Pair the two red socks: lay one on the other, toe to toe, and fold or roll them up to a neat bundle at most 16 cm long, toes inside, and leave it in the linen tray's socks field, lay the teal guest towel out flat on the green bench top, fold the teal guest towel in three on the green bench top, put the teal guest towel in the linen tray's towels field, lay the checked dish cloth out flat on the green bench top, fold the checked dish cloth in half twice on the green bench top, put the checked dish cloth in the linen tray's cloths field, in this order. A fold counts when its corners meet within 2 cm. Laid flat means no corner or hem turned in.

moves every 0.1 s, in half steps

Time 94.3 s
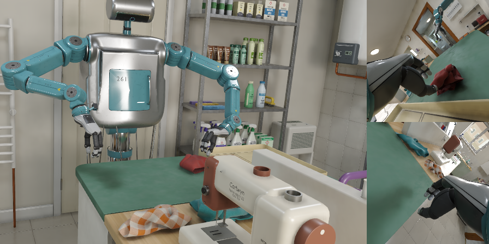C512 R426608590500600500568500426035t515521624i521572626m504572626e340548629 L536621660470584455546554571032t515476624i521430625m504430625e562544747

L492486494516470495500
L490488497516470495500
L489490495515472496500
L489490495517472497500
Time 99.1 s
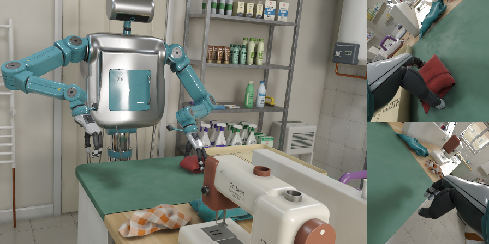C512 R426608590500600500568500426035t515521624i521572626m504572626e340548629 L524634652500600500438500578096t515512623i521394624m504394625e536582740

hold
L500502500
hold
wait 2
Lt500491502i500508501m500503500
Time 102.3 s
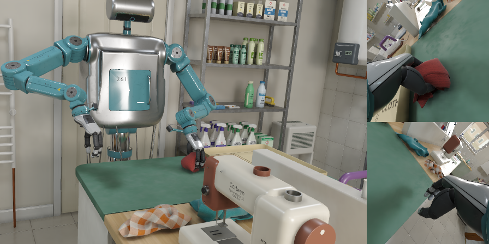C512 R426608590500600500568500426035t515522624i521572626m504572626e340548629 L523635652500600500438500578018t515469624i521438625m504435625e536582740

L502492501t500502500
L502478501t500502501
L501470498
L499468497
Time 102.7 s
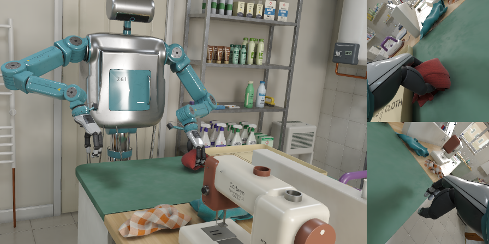C512 R426608590500600500568500426035t515522624i521572626m504572626e340548629 L524631652500600500438500578020t515471624i521437625m504435625e537581740

L498468499
L500468500
L503468499
L504468500
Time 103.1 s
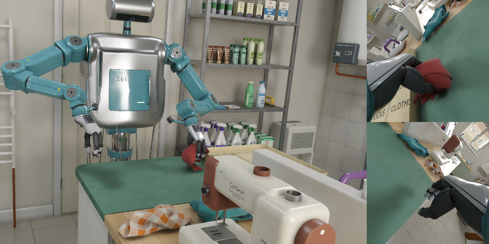C512 R426608590500600500568500426035t515522624i521572626m504572626e340548629 L524624652500600500438500578020t515471625i521437625m504435625e538580739

L505470503
L507470504
L508468502
L508470502
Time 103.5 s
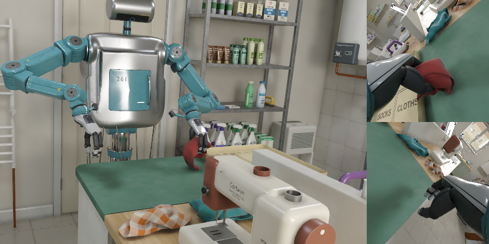C512 R426608590500600500568500426035t515522624i521572626m504572626e340548629 L525618653500600500438500578020t515471625i521437625m504435625e540578739

L504482502501500498500
L502494501
hold
hold
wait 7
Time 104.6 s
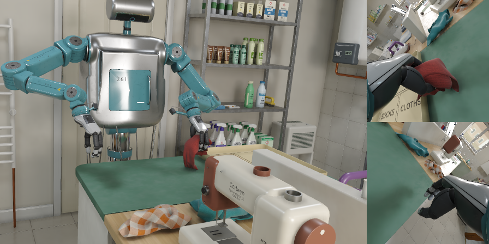C512 R426608590500600500568500426035t515522624i521572626m504572626e340548629 L526615653500600500438500578020t515471625i521437625m504435625e541578738

L511468505500502500500
L521440513e531470505
L523438516499504502500
L526452515499504502500
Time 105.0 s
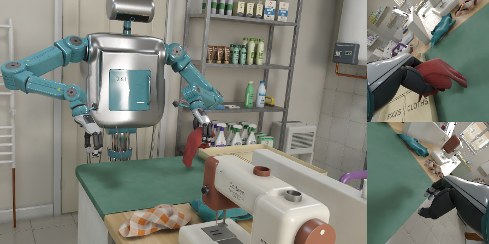C512 R426608590500600500568500426035t515522624i521572626m504572626e340548629 L529606655500600500439500579020t515471625i521437625m504435625e546573739

L533470519502504501500
L542484523
L548492529
L554492531
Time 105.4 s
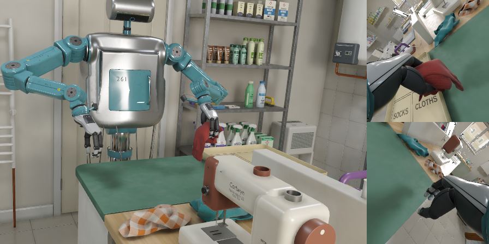C512 R426608590500600500568500426035t515521624i521572626m504572626e340548629 L538601660500600501441499580020t515471625i521437625m504435625e551566746

L557494533500502500500
L559496534
L564498537
L567498540
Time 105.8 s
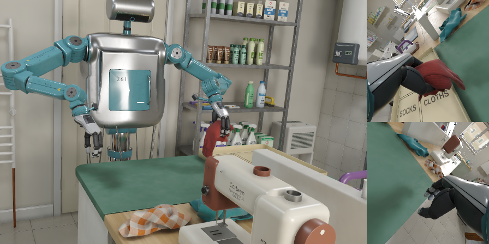C512 R426608590500600500568500426035t515521624i521572626m504572626e340548629 L551600667500600501441499581020t515471625i521437625m504435625e556554758

L567498540500502500500
L567496540
L565496539
L562496538
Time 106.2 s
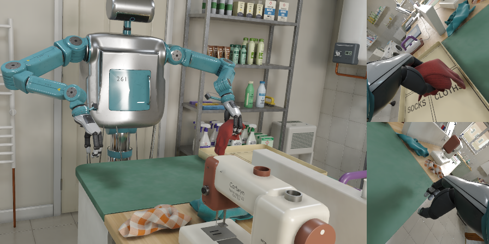C512 R426608590500600500568500426035t515521624i521572626m504572626e340548629 L565600676500600501442499582020t515471625i521437625m504435625e560533766

L556496535500502500500e509376491
L554496536
L555498537
L555500537
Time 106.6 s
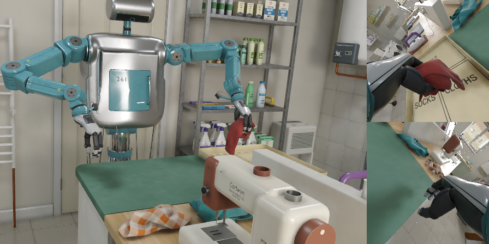C512 R426608589500600500568500426035t515522624i521572626m504572626e340548629 L577599683500600501443499582020t515471625i521437625m504435625e561511764

L556502535500502500500
L556502535
L557502533
L555502532
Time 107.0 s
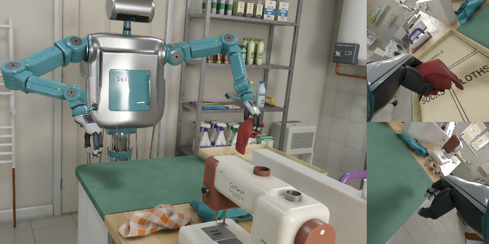C512 R426608590500600500568500426035t515521624i521572626m504572626e340548629 L590600690500600500444499583020t515471625i521437625m504435625e560503762

L556506535
L557508538501502498500
L555506537
L555504534
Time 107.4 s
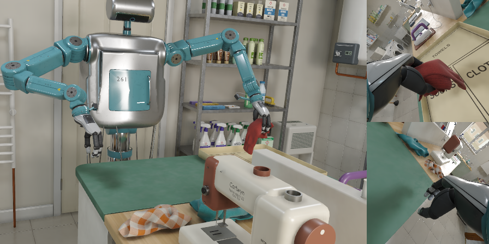C512 R426608590500600500568500426035t515521624i521572626m504572626e340548629 L602601698500600501445500583020t515471625i521437625m504435625e560498755

L553506533500500500500
L548508533
L544508533500502500500
L543508530
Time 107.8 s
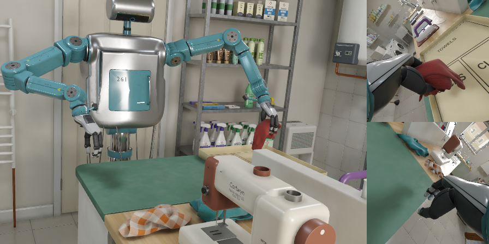C512 R426608590500600500568500426035t515522624i521572626m504572626e340548629 L612602705500600500445500584020t515471625i521437625m504435625e562498746

L542510528
L542512523
L538522522
L533532519
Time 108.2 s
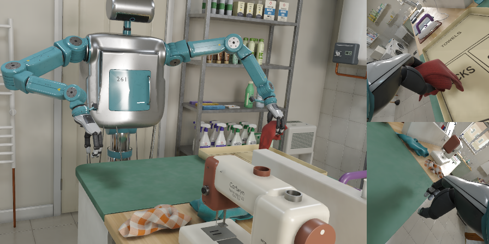C512 R426608590500600500568500426035t515522624i521572626m504572626e340548629 L621605710500600500446499584020t515471625i521437625m504435625e564505742

L530544517
L526550515
L515534510
hold
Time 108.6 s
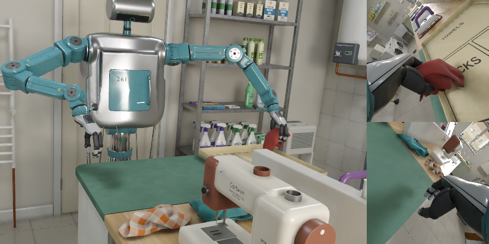C512 R426608590500600500568500426035t515522624i521572626m504572626e340548629 L626614713500600501446499584020t515471625i521437625m504435625e566516741

hold
hold
hold
L497512496
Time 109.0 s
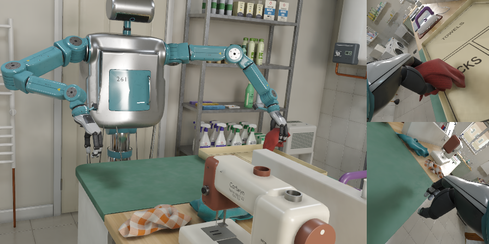C512 R426608590500600500568500426035t515522624i521572626m504572626e340548629 L626614713500600500446500584020t515471625i521437625m504435625e566516742

L490520493e501516512
L484524492e499516529
L483518489e498516535
L483514489
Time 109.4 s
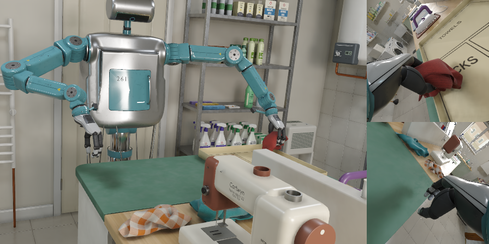C512 R426608590500600500568500426035t515522624i521572626m504572626e340548629 L624619711500600501445499584020t515471625i521437625m504435625e566519746

L482512487
L478514487
L473514487
L473514487
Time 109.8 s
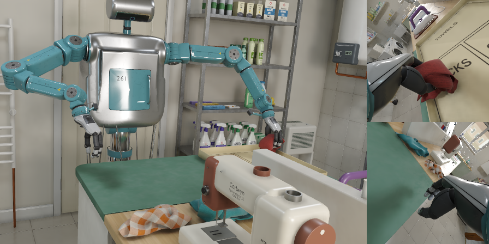C512 R426608589500600500568500426035t515521624i521572626m504572626e340548629 L619622708500600501445500584020t515471625i521437625m504435625e565520749

L476514486
L479514489
L480514490499502502500
L484512492e504494470
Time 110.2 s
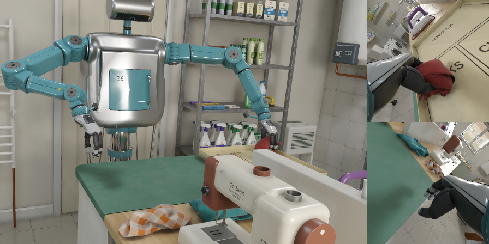C512 R426608590500600500568500426035t515522624i521572626m504572626e340548629 L614625706500600500446500584020t515471625i521437625m504435625e565521751

L491508496500500500500e506486461
hold
L498502499
hold
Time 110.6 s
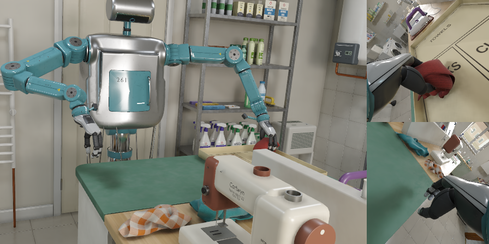C512 R426608589500600500567500426035t515522624i521572626m504572626e340549629 L613626705500600500446500584020t515471625i521437625m504435625e566519746

L499500502
hold
L500500500
hold
hold
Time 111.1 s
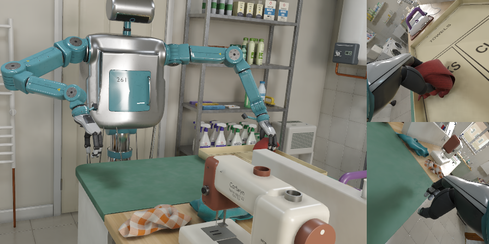C512 R426608590500600500568500426035t515521624i521572626m504572626e340549629 L613626705500600500446500584020t515471625i521437625m504435625e566519746

hold
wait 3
L493498496
L486498493
L480498490
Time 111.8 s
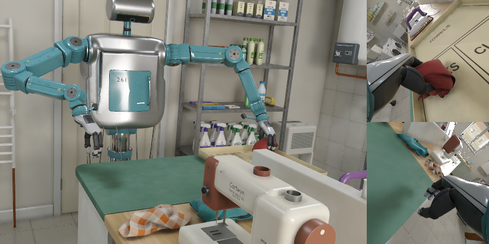C512 R426608590500600500568500426035t515521624i521572626m504572626e340549629 L611626705500600500446500584020t515471625i521437625m504435625e565519747

L481500488
L481500488
L481500488
L481500488
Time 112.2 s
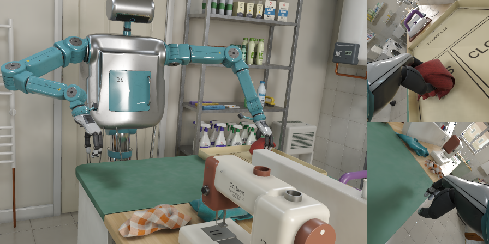C512 R426608590500600500568500426035t515522624i521572626m504572626e340549629 L607625702500600500446500584020t515471625i521437625m504435625e565520752

L483500489
L489500495
L496500498
hold
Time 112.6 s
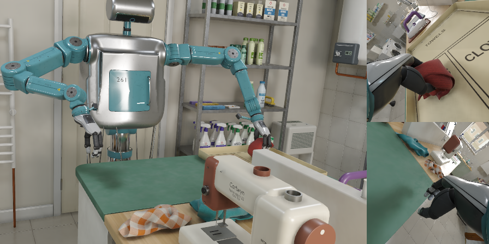C512 R426608590500600500568500426035t515522624i521572626m504572626e340549629 L605625701500600500446500584020t515471625i521437625m504435625e564521755

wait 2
R502500501
R503500504 L498504499
R503502504e501512507 L498506499
R501504503e500520509 L500506500
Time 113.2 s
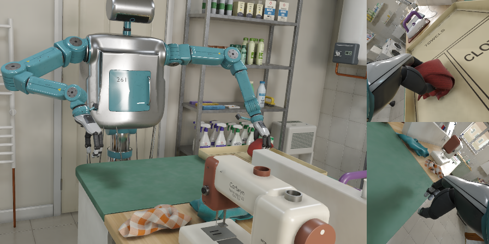C512 R426608590500600500568500426035t515522624i521572626m504572626e340550630 L605626701500600500446499584020t515471625i521437625m504435625e564522756

R500506500e500522509 L500504500
R500508500 L500506500
R500508500e499520506 L500508500e498512508
R500510500e499526506 L500510500
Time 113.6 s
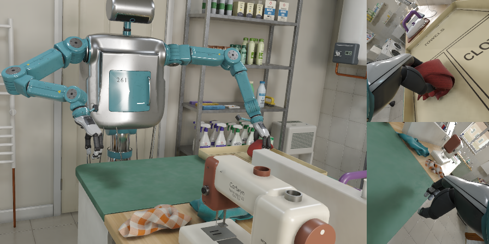C512 R426610590500600500567500426035t515522624i521572626m504572626e341554631 L605628701500600500446500584020t515471625i521437625m504435625e564524756

R500510500e501526507 L500510500
R500508500 L500508500
R500510500e500520504 L500508500e500510504
R500510500e500526504 L500508500
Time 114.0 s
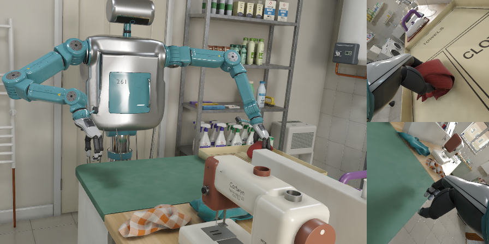C512 R426612590500600500568500426035t515522624i521572626m504572626e341559632 L605629701500600500446500584020t515471625i521437625m504435625e564526756

R500508500 L500510500
R500506500e501518507 L501508498
R500508500 L500506500
R500508500e502520505 L500506500e500508504
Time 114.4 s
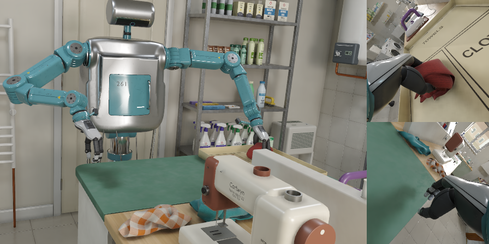C512 R426614590500600500568500426035t515521624i521572626m504572626e341563633 L605631701500600500446500584020t515471625i521437625m504435625e564528756

R501504498
Re502516505 L500504500
R500500500
hold
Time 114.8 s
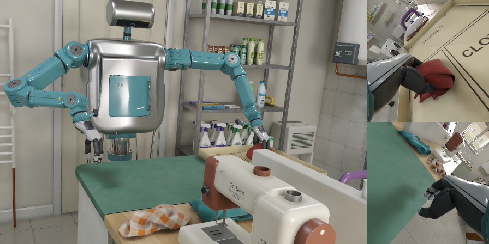C512 R426614590500600500568500426035t515522624i521572626m504572626e342566634 L605632701500600500446500584020t515471625i521437625m504435625e564528756

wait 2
Lt500505501i500494502m500495502
Lt499522502i500479503m500479503
Lt500534500i500463500m500468502
Lt500536497i500464497m500466499
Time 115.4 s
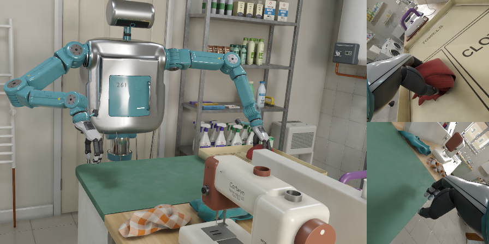C512 R426614590500600500568500426035t515521624i521572626m504572626e342566634 L605632701500600500446500584057t515489627i521417628m504417628e564528756

Lm500476497
Lm500488498
hold
Lt500501500
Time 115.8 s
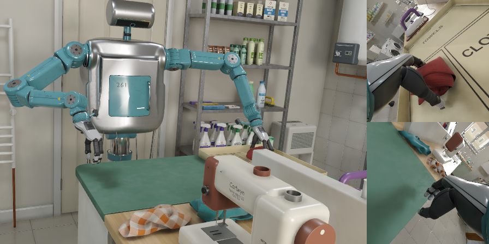C512 R426614590500600500568500426035t515522624i521572626m504572626e342566634 L605632701500600500446500584096t515512623i521394624m504394625e564528756

hold
hold
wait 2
L500498500
L499482497
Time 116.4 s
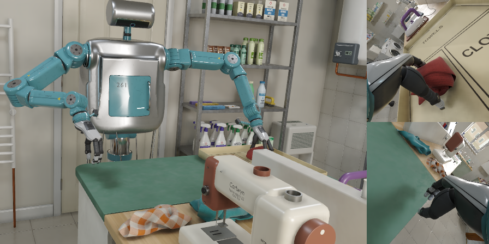C512 R426614590500600500568500426035t515522624i521572626m504572626e342566634 L604632701500600500446499584096t515512623i521394624m504394626e564528757

L499462497
L501450498
L500448500501500498500
L498448499
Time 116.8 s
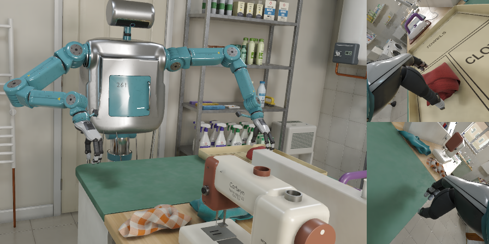C512 R426614590500600500568500426035t515522624i521572626m504572626e342566634 L604621700501600500446500584096t515512623i521394624m504394626e564519757

L496448498
L493450496
L490452493
L489456490
